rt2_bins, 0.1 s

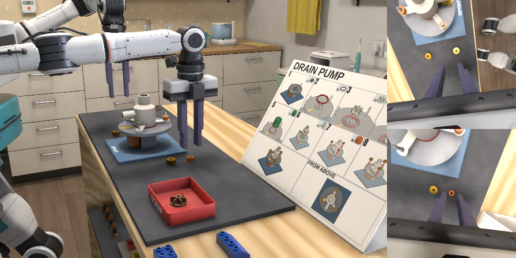R 646 -142 66, 0 0 -100, 91 42 0, 29. L 435 102 139, 1 0 -100, -95 -30 -1, 34. Camera 613 -1081 416, 4 95 -32, 100 -4 0

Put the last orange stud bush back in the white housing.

0 128 128 121 128 128 128 198 127 133 128 127 128 131 187
